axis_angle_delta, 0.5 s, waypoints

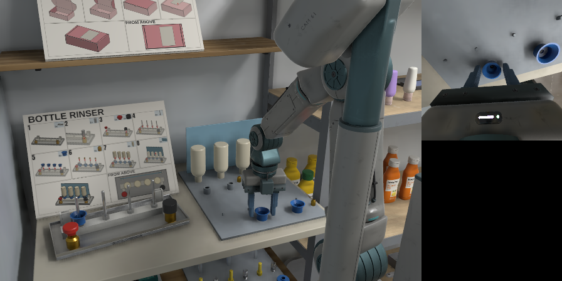R 382 29 31, 0 0 -100, -26 -97 0, 50. Base. Camera -457 497 633, 87 -33 -38, -35 -94 0

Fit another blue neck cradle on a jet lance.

position: 0.2 0.4 1.8; gripper: 4.0
base: 0.0 0.0 0.0
